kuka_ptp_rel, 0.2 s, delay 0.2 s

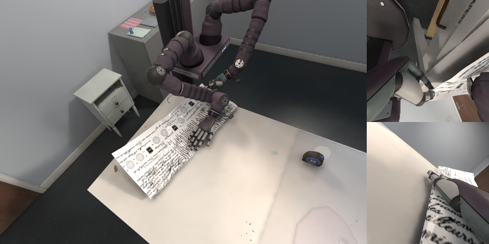R joints 82 60 47 128 -142 102 150, 399 -571 839, -3 -37 -93, -7 -92 38, 32, tips 62 118 82, 27 159 110, 4 172 115, -18 161 111, -41 136 96. L joints -16 68 27 106 34 33 66, 250 -291 936, -56 -82 12, 21 0 98, 0, tips 12 -34 140, 16 -42 141, 7 -38 65, -9 -36 58, -23 -35 52. Torso joints 592. Camera 664 -994 1754, -40 42 -81, 83 54 -13

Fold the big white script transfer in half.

R: GRIP(29.2)
R: SET_ring({ring_x 0.6, ring_y -1.0, ring_z 0.6})
